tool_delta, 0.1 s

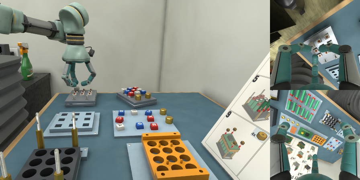R -58 -51 130, 0 100 0, -15 0 99, 142, tips 0 -82 147, 71 41 147, -71 41 147. L -207 180 638, 0 100 0, 99 0 11, 23, tips 0 20 132, 17 -9 132, -16 -9 132. Camera 1025, 1 28 96, 100 -4 0

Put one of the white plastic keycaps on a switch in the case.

R500500500 L468544495500500511502t500501500i501500500m498498500
